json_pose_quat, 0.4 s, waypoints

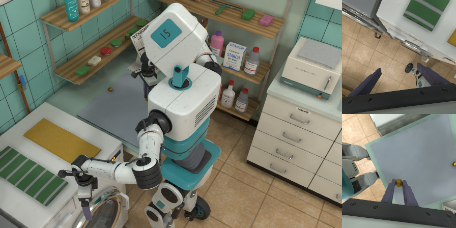R 345 -131 963, 0 1 -100, 89 -45 0, 26. L 150 517 947, 0 0 -100, 64 -77 0, 128. Base. Camera -519 990 2254, 38 -60 -71, -82 -57 5
{"right": {"position": [0.345, -0.131, 0.963], "rotation": [0.001, -0.852, -0.524, -0.002], "gripper": 0.026}, "left": {"position": [0.150, 0.517, 0.947], "rotation": [0.002, -0.939, -0.343, 0.002], "gripper": 0.128}, "base": [0.000, 0.000, 0.000]}

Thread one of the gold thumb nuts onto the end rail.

{"right": {"position": [0.370, -0.194, 1.016], "rotation": [-0.003, -0.813, -0.582, -0.001], "gripper": 0.000}, "left": {"position": [0.149, 0.517, 0.947], "rotation": [0.002, -0.941, -0.338, 0.002]}}
